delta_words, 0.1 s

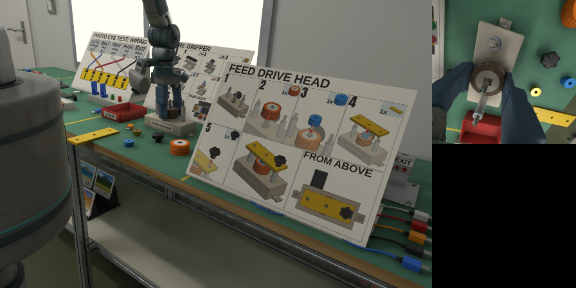R -153 307 1010, 0 100 0, -58 0 -81, 56. Base. Camera 364, 2 37 93, 100 -6 0

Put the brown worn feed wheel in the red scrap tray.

R up 3 near 1 tipaway 0 close 9 B500500500
